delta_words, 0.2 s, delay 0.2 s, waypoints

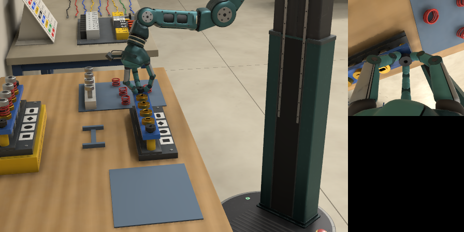R -128 684 1823, 10 99 9, 68 -14 72, 25, tips 0 -22 152, 16 10 152, -18 11 152. Base. Camera 1627, -1 40 92, 100 1 0

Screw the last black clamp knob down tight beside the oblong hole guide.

R up 2 near 1 cw 19 tipleft 1 close 15t500518491i480489488m521483486 B500500500
